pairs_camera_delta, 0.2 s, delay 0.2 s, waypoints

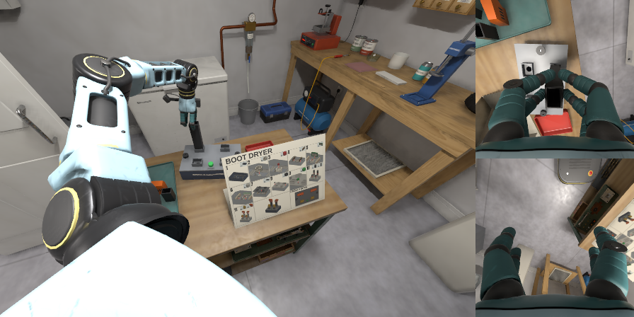R 414 200 209, 0 67 75, -74 -50 45, 112, tips 19 -66 131, 19 66 131, -19 66 131, -19 -66 131. L -211 -151 758, -13 67 73, -5 -74 67, 3, tips 19 12 128, 19 -6 127, -19 -20 131, -19 19 130. Base. Head 42 48. Camera 703, 0 -67 -75

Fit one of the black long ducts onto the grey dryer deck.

R: position x=+0 y=+1 z=+0 rotation rx=+0.1 ry=+0.0 rz=+0.0 | L: position x=+0 y=+7 z=+7 thumb thumb_x=+0 thumb_y=+1 thumb_z=+0 index index_x=+0 index_y=+0 index_z=+0 middle middle_x=+0 middle_y=+14 middle_z=-5 ring ring_x=+0 ring_y=-14 ring_z=-5 | base forward=+1 left=+0 turn_left=+0.0
